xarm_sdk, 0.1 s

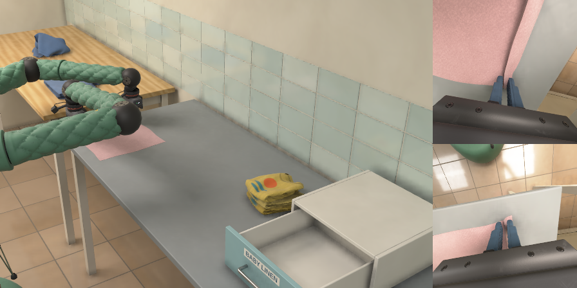R 612 117 13, 0 0 -100, 0 100 0, 11. L 880 113 13, 0 0 -100, -1 100 0, 11. Base. Camera -136 -1909 1020, 53 72 -45, 81 -59 1
right.set_servo_cartesian([611.7, 117.3, 13.3, -180.0, -0.1, -179.7])
right.set_gripper_position(87)
left.set_servo_cartesian([880.3, 113.0, 13.3, 179.8, -0.1, -179.5])
left.set_gripper_position(86)
base.move(0.0, 0.0, 0.0)

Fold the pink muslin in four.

right.set_servo_cartesian([611.7, 115.1, 10.8, -180.0, -0.2, -179.7])
right.set_gripper_position(75)
left.set_servo_cartesian([880.2, 112.0, 10.1, 179.9, 0.0, -179.5])
left.set_gripper_position(74)
